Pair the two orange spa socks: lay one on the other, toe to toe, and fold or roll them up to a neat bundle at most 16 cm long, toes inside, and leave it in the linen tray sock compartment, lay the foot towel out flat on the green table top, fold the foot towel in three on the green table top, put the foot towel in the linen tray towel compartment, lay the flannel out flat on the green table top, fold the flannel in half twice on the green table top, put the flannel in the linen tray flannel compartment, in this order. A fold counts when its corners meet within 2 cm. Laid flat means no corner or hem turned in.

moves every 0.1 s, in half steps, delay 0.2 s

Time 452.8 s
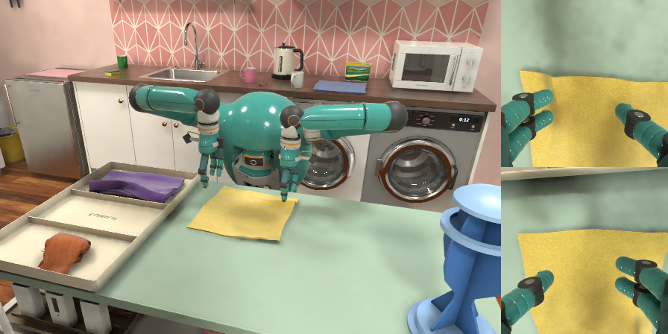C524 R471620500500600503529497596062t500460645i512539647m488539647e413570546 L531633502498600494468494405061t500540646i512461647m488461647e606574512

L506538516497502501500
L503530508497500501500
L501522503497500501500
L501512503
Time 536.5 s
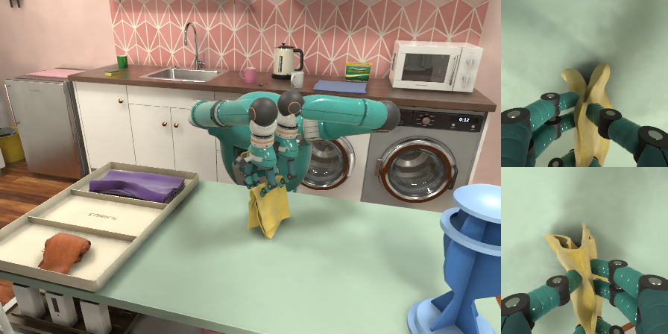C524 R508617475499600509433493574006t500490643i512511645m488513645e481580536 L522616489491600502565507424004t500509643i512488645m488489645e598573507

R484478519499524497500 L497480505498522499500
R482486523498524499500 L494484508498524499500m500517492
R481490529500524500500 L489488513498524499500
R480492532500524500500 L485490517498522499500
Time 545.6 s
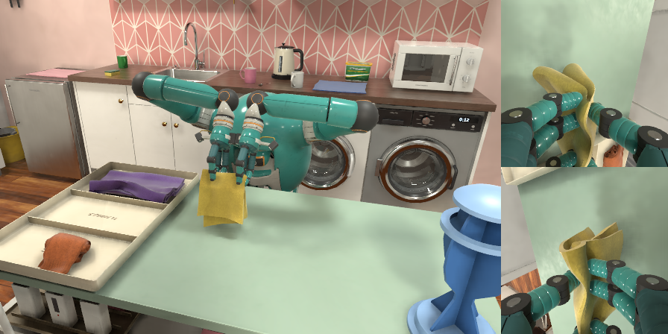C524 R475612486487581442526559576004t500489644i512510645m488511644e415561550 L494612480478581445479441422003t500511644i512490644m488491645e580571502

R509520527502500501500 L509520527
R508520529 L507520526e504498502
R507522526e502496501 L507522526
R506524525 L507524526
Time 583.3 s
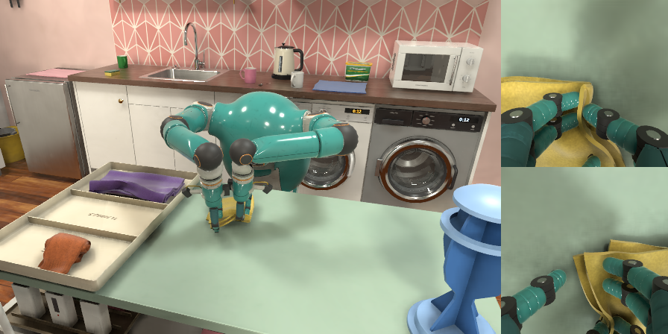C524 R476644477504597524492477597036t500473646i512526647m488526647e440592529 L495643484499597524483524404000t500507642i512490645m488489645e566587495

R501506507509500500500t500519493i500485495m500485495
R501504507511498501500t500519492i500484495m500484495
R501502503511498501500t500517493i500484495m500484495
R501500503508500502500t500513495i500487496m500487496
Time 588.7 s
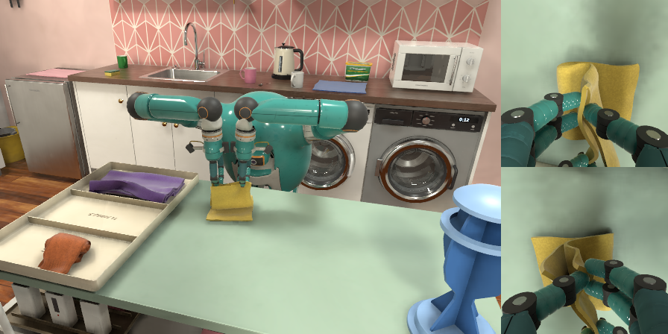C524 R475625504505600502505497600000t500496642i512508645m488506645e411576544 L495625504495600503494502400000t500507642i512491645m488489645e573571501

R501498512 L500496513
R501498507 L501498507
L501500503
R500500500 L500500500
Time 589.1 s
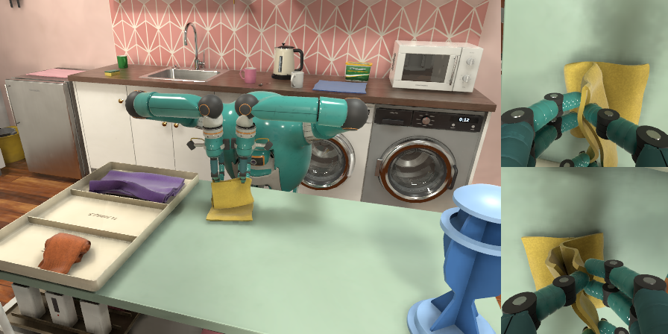C524 R475625507506600502505497600000t500496642i512508645m488506645e409576545 L495624508495600503494502400000t500507642i512491645m488489645e573570501

hold
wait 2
R501500503484500501500
R500498504470502503500
R499496506463502502500
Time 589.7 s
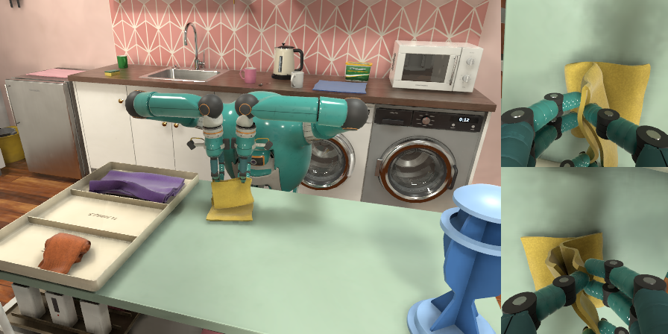C524 R475625507505600501505498600000t500496642i512508645m488506645e409575545 L496624508495600503494503400000t500507642i512491645m488489645e573570501

R500496504463502502500
R500498504463502502500
R500498504463502502500
R500494500466502501500t500510494i500489495m500491495e489486519
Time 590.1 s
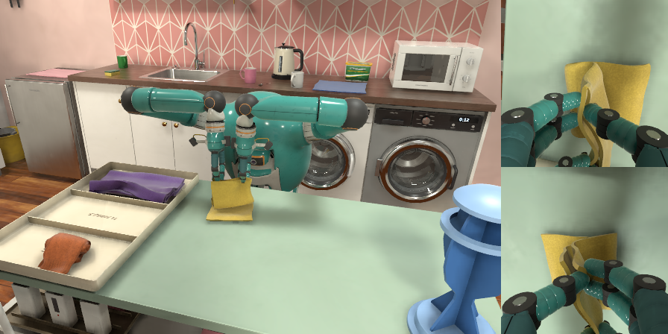C524 R475624508503597474506526596000t500496642i512508645m488506645e404573550 L496624508495600503494503400000t500507642i512491645m488489645e573570501

R499490493468502502500t500498500i500499499m500501499
R499488488472502502500t500481504i500514502m500516502
R498486486479500501500t500488504i500508502m500509502
R498488486t500483503i500514502m500514502
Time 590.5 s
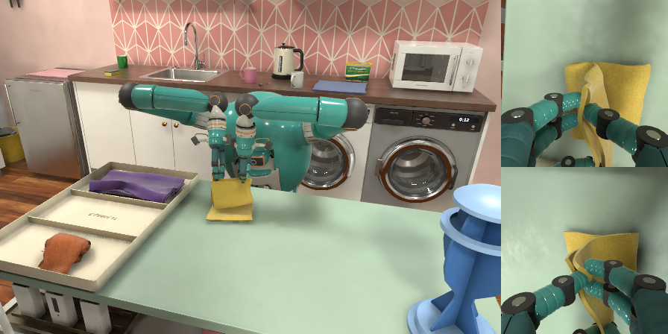C524 R475622506502587451507549587000t500494642i512509645m488508645e402571554 L496624508495600503494503400000t500507642i512491645m488489645e573570501

R500492487t500495500i500505500m500505500
R501500485513500500500t500489500i500511500m500511500
R500506487526500497500t500497500i500503500m500503500
R502510487532498498500t500491500i500510500m500510500
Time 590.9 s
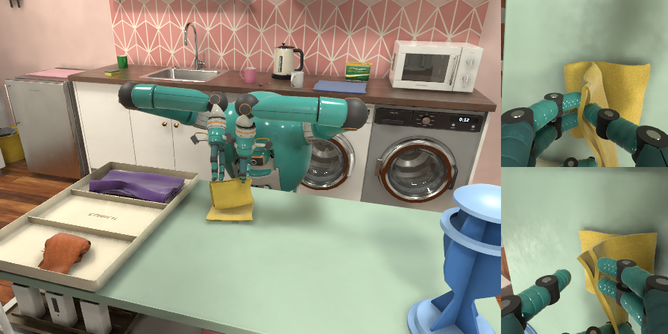C524 R475620503502584446507554584026t500478645i512521647m488521647e401570554 L496624508495600503494502400000t500507642i512491645m488489645e573570501

R501512489532498498500t500497500i500504500m500504500
R503514490532498498500t500494500i500506500m500506500
R503514490532498498500t500497500
R501514489532498498500
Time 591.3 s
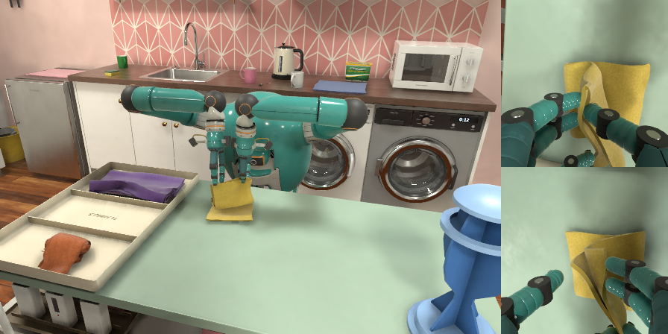C524 R475622501503594467507532594042t500470646i512529647m488529647e404572551 L496624508495600503494502400000t500507642i512491645m488489645e573570501

R500512491532498498500m500501500
R502514492532498498500
R502514492530498499500
R503508495518500500500
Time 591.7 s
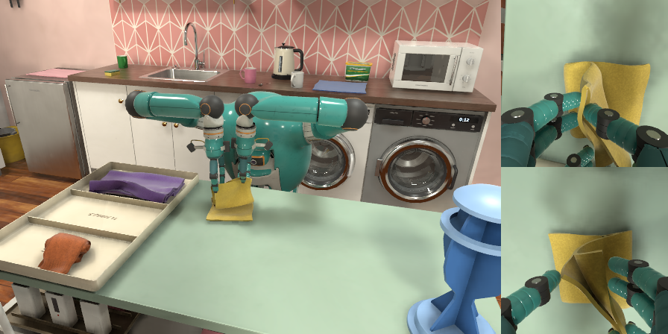C524 R475625500505600491505508600047t500467646i512532647m488532647e409575546 L496624508495600503494502400000t500507642i512491645m488489645e573570501

hold
hold
hold
hold
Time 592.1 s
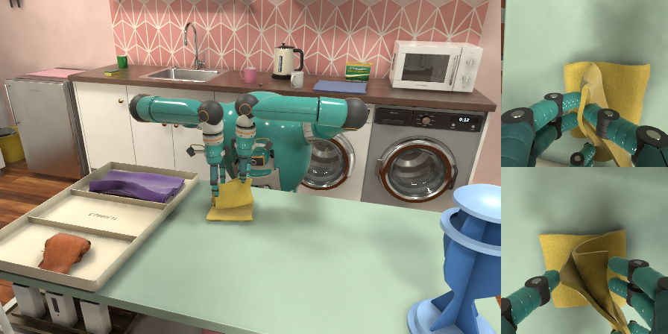C524 R476627499505600503505497600047t500467646i512532647m488532647e413578542 L496624508495600503494502400000t500507642i512491645m488489645e573570501

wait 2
R503504504t500494500i500506500m500506500
R505508504498500499500t500496500i500504500m500504500
R504516506t500493500i500507500m500507500e496498505
R502522505497500501500t500497500i500503500m500503500
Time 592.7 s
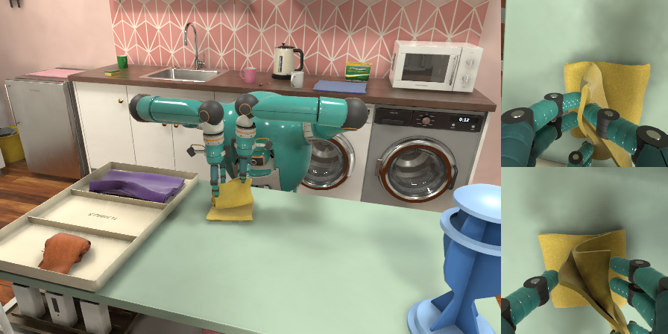C524 R476627500505600502505497600053t500465646i512534647m488534647e413578542 L496624508495600503494503400000t500507642i512491645m488489645e573570501

R501524503496500500500t500498500m500502500
R501522498494500499500t500505500i500495500m500495500
R498516495493500501500t500507499i500495499m500495499
R500508491t500503500i500497500m500497500
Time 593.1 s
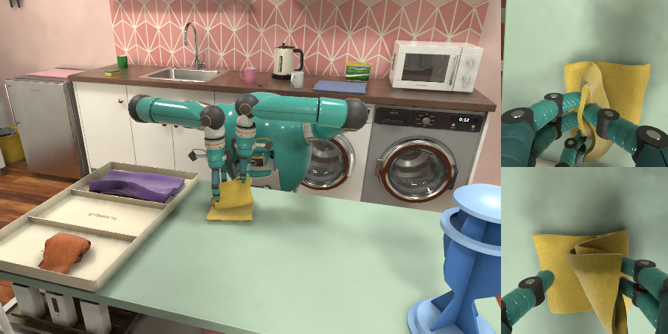C524 R477632500505600499505500600060t500461646i512538647m488538647e412578543 L496624508495600503494503400000t500507642i512491645m488489645e573570501

R500500491t500505500i500495500m500495500
R500496491t500508500i500491500m500491500
R499488493503500499500t500503500i500497500m500497500
R500482496504500500500t500511497i500492498m500492498
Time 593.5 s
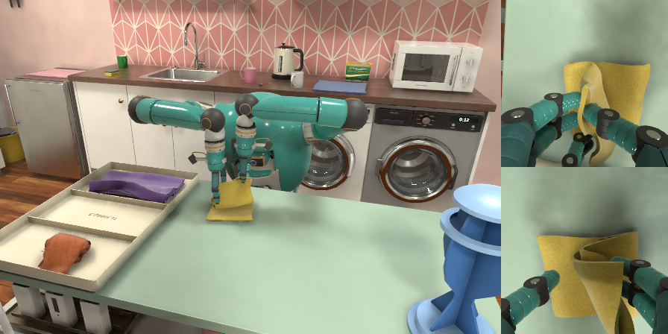C524 R477633498505600497505503600047t500468645i512532647m488532647e412579542 L496624508495600503494502400000t500507642i512491645m488489645e573570501

R499480497504500500500t500505500i500495500m500495500
R499480497504500500500t500507500i500491500m500492500
R500482500507500499500t500502502i500497501m500497501
R501486503507500499500t500503501i500496500m500493500
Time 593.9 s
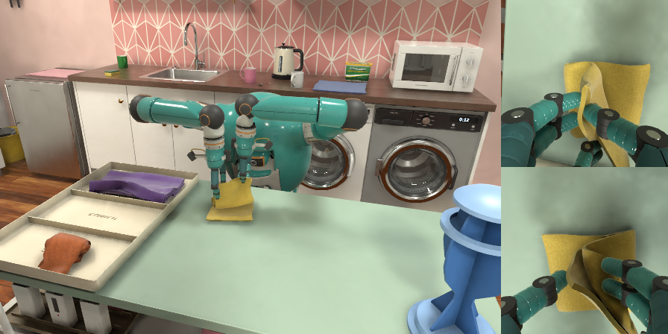C524 R476630497505600500505500600031t500477644i512524646m488524646e413578542 L496624508495600503494503400000t500507642i512491645m488489645e573570501

R500492504t500504500i500495500m500496500
R499496506498500499500t500505500m500495500
R500500504t500505500i500495500m500496500
Rt500505498i500496499m500496499
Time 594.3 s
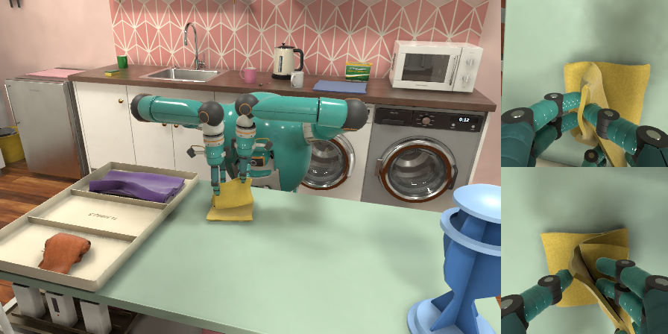C524 R476627498506600503505496600020t500481645i512518647m488518646e414577542 L496624508495600503494503400000t500507642i512491645m488489645e573570501

Rt500512495i500491497m500491497
R500500500t500514494i500489496m500489496
Rt500510496i500492497m500492497
Rt500504499i500496499m500496499
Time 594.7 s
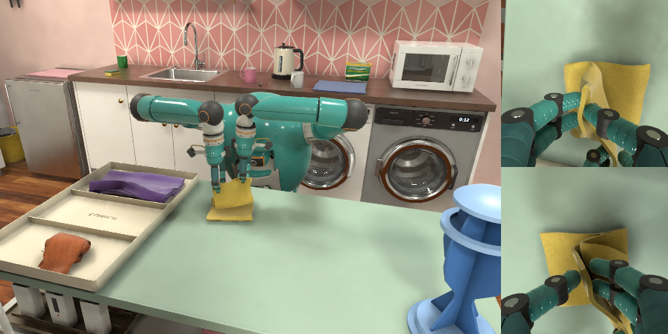C524 R477627499506600502505497600003t500491642i512511645m488511645e414577542 L496624508495600503494503400000t500507642i512491645m488489645e573570501

Rt500501501i500499500m500498500
Rt500502500i500498500m500496500
R500500504t500511495i500490496m500489496
R501500507t500518490i500485493m500484493
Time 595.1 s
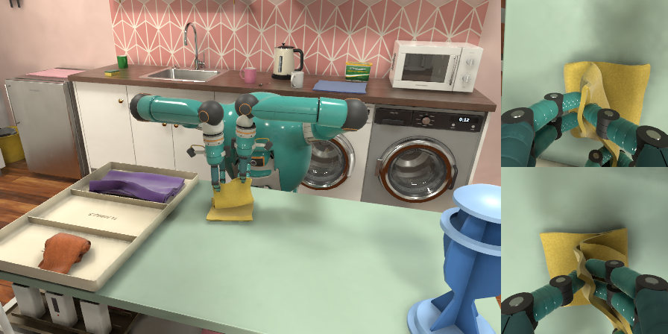C524 R476627499506600502505497600000t500493642i512509644m488510645e414577542 L496624508495600503494502400000t500507642i512491645m488489645e573570501

R500500504t500518490i500485493m500484493
Rt500518490i500485493m500484493
hold
Ri500485493m500483492
hold
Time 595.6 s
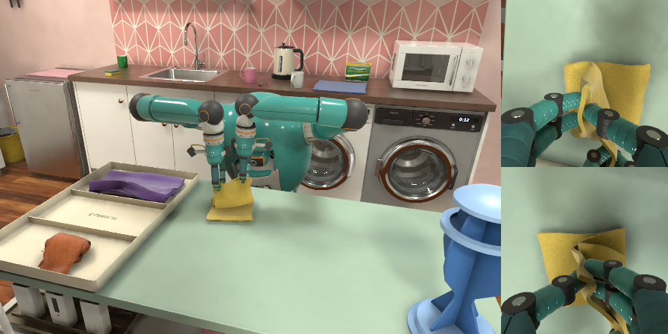C524 R476627499506600502505497600000t500495642i512507644m488508645e413577542 L496624508495600503494502400000t500507642i512491645m488489645e573570501

hold
R500498504 L499498502
R500494509 L500494504
R500490513 L501490507
R499486520 L503486508
R499482524 L502484510
R498480526 L500484513
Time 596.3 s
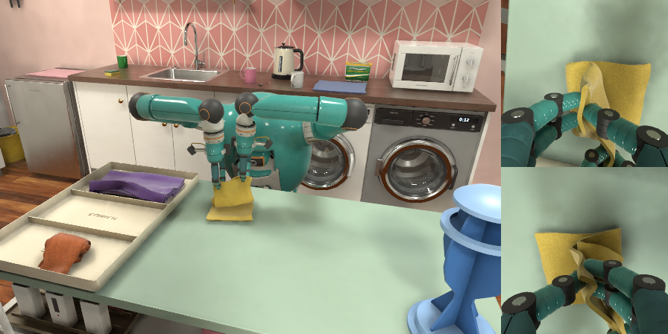C524 R477626501506600502505497600000t500495642i512507644m488508645e413576543 L496623509495600503494502400000t500507642i512491645m488489645e573570501

R498480528 L500484513
R498480528 L500484513
R499480529 L502484514
R499480529502500501500 L501486516
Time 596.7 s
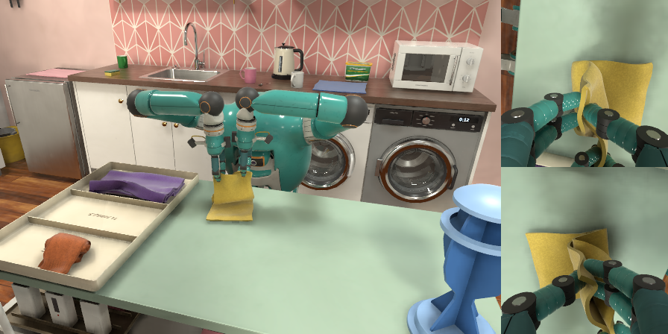C524 R476622507506600502505498600000t500495642i512507644m488508645e410574546 L496620512495600503494502400000t500507642i512491645m488489645e573568502

R500482527 L501486516
R500482527 L501488516
R500484527 L501490516
R500486522 L501490516
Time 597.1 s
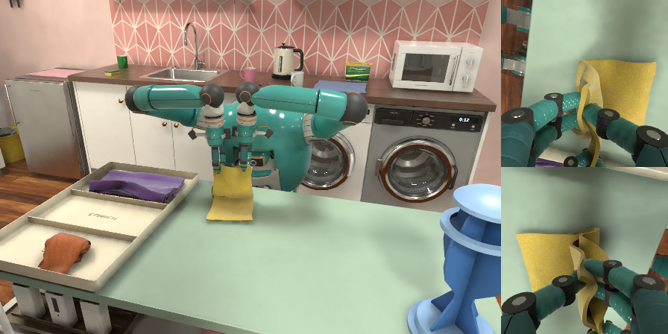C524 R476618513506600503505497600000t500495642i512507644m488508645e409572548 L496617515495600503494502400000t500507642i512491645m488489645e572566503

R498492517 L501492512
R499494511 L501496507
R499496506
hold
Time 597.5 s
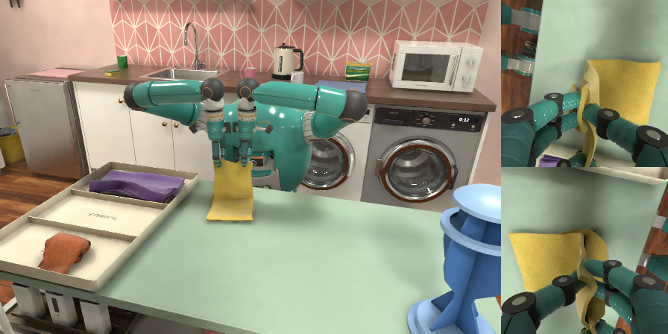C524 R476615518506600503505497600000t500495642i512507644m488508645e407570550 L496614518495600503494502400000t500507642i512491645m488489645e572565504

R500500500 L500500500
hold
hold
hold
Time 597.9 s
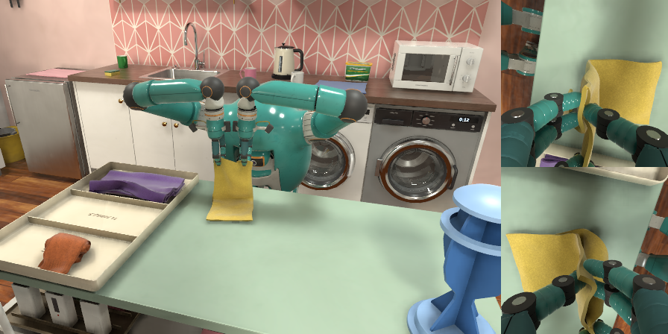C524 R476614519506600503505497600000t500495642i512507644m488508645e407570550 L496614518495600503494502400000t500507642i512491645m488489645e572564504

hold
hold
R500504500 L500504500
R501508503 L500508500
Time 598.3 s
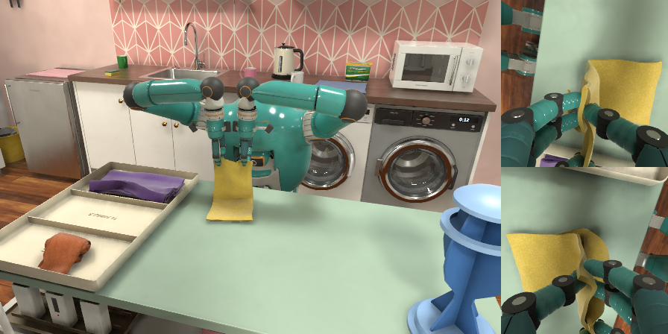C524 R476614518506600503505497600000t500495642i512507644m488508645e407570550 L496614518495600503494502400000t500507642i512491645m488489645e572564504

R501510503 L500512500
R500512500 L500514500
R500516500 L501514498
R501518498 L502516496
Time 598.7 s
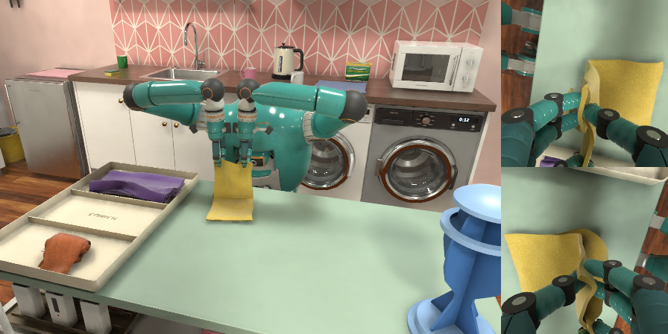C524 R476616519506600503505497600000t500495642i512507644m488508645e407570550 L496616519495600503494502400000t500507642i512491645m488489645e572565504

R500518491 L501516489
R499518484 L499516479e505504498
R500518478 L497514474
R499516475 L497514474
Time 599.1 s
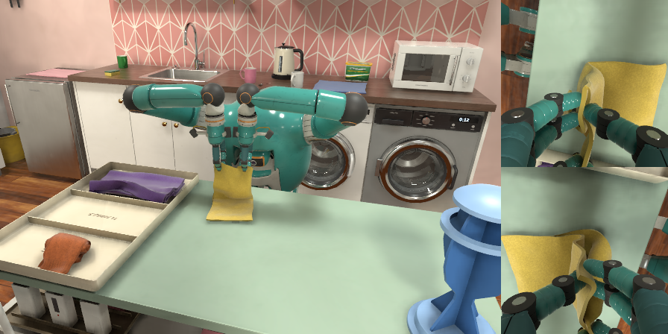C524 R476619518506600503505497600000t500495642i512507644m488508645e406572549 L497619517495600503494502400000t500507642i512491645m488489645e572567503

R499514475e505502494 L499514475
R499514475 L499512475
R499516475 L499512475
R498518477 L499516475
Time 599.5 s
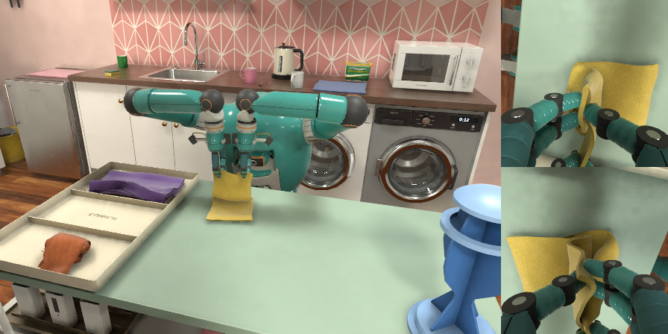C524 R476623513506600503505497600000t500495642i512507644m488508645e408574548 L496622512495600503494503400000t500507642i512491645m488489645e573568502

R498518477 L498520477
R497520479 L497522479
R498522481 L497522479
R498522481497500501500 L497522479
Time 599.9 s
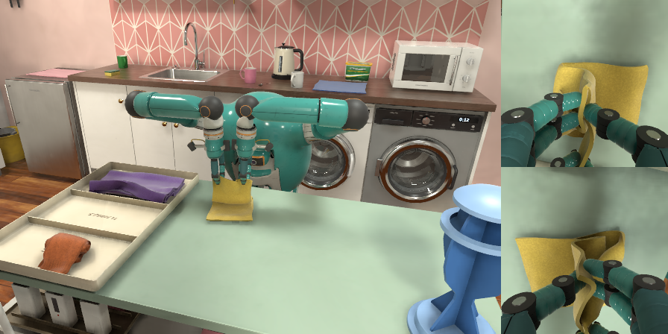C524 R475627508506600503505497600000t500495642i512507644m488508645e409576546 L496626507495600503494503400000t500507642i512491645m488489645e573571501

R498520481 L499522479
R499520479 L499524479
R499520479 L499522479
R499520479 L499522479
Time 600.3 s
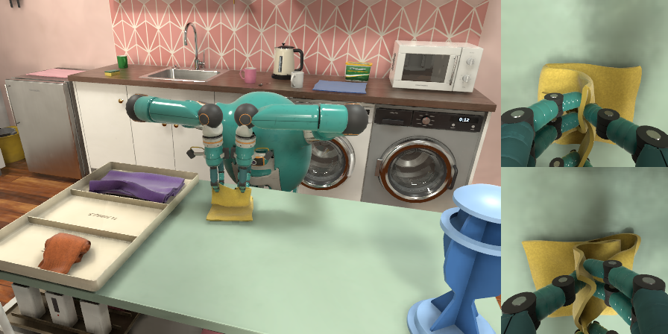C524 R475631504505600502505498600000t500495642i512507644m488508645e410578544 L495631502495600503494503400000t500507642i512491645m488489645e573574500

R499520479 L498520481
R499520479 L498518481
R500516482 L497516483
R499514484 L496514485
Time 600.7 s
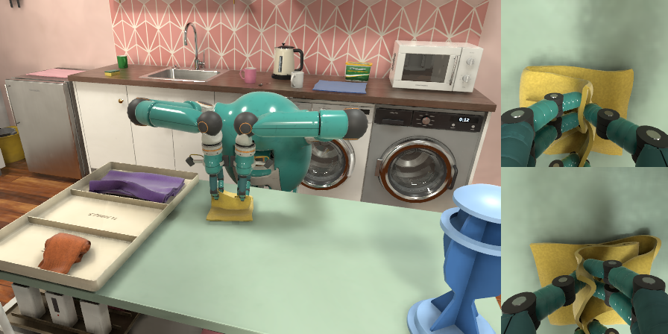C524 R475636499505600502505498600000t500495642i512507644m488508645e411581542 L495635498495600503494503400000t500507642i512491645m488489645e572577498

R500512487 L497512488
R501510489 L501510489
R499508493 L502508492
R498506495 L501506494
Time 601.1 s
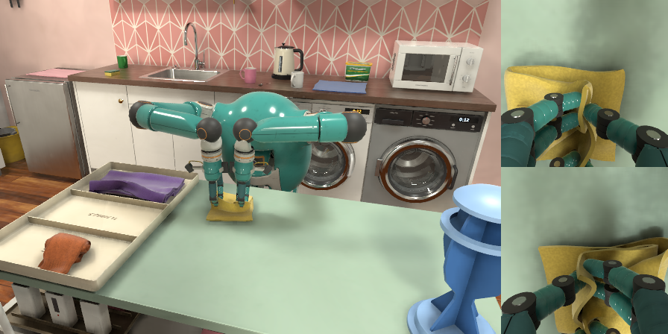C524 R475639495505600502505498600000t500495642i512507644m488508645e413583540 L495638494495600503494503400000t500507642i512491645m488489645e572579498

Ri500485493
hold
hold
R501502498 L499502497
